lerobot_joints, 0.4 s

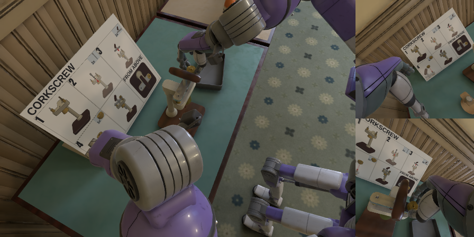R joints 145 28 -92 106 -108 91 -93, 552 -41 237, 1 0 -100, 98 -18 1, 18, tips 14 30 124, 24 62 126, 6 63 125, -10 41 58. L joints 105 48 -23 109 60 -115 33, 530 276 297, 0 0 -100, -100 0 0, 96, tips 15 12 123, 21 -106 124, 4 -106 125, -13 -107 122. Torso joints 304. Camera 375 330 702, 25 -40 -88, -87 -48 -3
{"right_j1.pos": 144.8, "right_j2.pos": 27.9, "right_j3.pos": -92.1, "right_j4.pos": 105.8, "right_j5.pos": -108.0, "right_j6.pos": 90.8, "right_j7.pos": -92.9, "right_grip.pos": 18, "right_thumb_x.pos": 14.4, "right_thumb_y.pos": 29.6, "right_thumb_z.pos": 123.9, "right_index_x.pos": 24.4, "right_index_y.pos": 61.9, "right_index_z.pos": 126.1, "right_middle_x.pos": 5.9, "right_middle_y.pos": 62.5, "right_middle_z.pos": 124.8, "right_ring_x.pos": -9.8, "right_ring_y.pos": 41.0, "right_ring_z.pos": 58.0, "left_j1.pos": 104.7, "left_j2.pos": 47.5, "left_j3.pos": -23.5, "left_j4.pos": 108.9, "left_j5.pos": 60.2, "left_j6.pos": -115.3, "left_j7.pos": 33.1, "left_grip.pos": 100, "left_thumb_x.pos": 15.0, "left_thumb_y.pos": 12.0, "left_thumb_z.pos": 123.1, "left_index_x.pos": 21.1, "left_index_y.pos": -105.7, "left_index_z.pos": 124.2, "left_middle_x.pos": 3.9, "left_middle_y.pos": -106.2, "left_middle_z.pos": 125.3, "left_ring_x.pos": -12.6, "left_ring_y.pos": -106.9, "left_ring_z.pos": 121.5, "t1.pos": 303.8}

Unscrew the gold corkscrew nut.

{"right_j1.pos": 141.7, "right_j2.pos": 34.7, "right_j3.pos": -89.5, "right_j4.pos": 107.6, "right_j5.pos": -105.5, "right_j6.pos": 77.6, "right_j7.pos": -117.3, "right_grip.pos": 3, "right_thumb_x.pos": 21.3, "right_thumb_y.pos": 68.5, "right_thumb_z.pos": 104.9, "right_index_x.pos": 19.5, "right_index_y.pos": 36.9, "right_index_z.pos": 115.2, "right_middle_x.pos": 5.1, "right_middle_y.pos": 44.0, "right_middle_z.pos": 116.2, "right_ring_x.pos": -9.8, "right_ring_y.pos": 42.2, "right_ring_z.pos": 55.7, "left_j1.pos": 103.8, "left_j2.pos": 47.8, "left_j3.pos": -23.4, "left_j4.pos": 109.3, "left_j5.pos": 60.0, "left_j6.pos": -114.8, "left_j7.pos": 33.2, "left_grip.pos": 100, "left_thumb_x.pos": 15.0, "left_thumb_y.pos": 12.0, "left_thumb_z.pos": 123.1, "left_index_x.pos": 21.1, "left_index_y.pos": -105.7, "left_index_z.pos": 124.2, "left_middle_x.pos": 3.9, "left_middle_y.pos": -106.2, "left_middle_z.pos": 125.3, "left_ring_x.pos": -12.6, "left_ring_y.pos": -106.9, "left_ring_z.pos": 121.5, "t1.pos": 307.9}
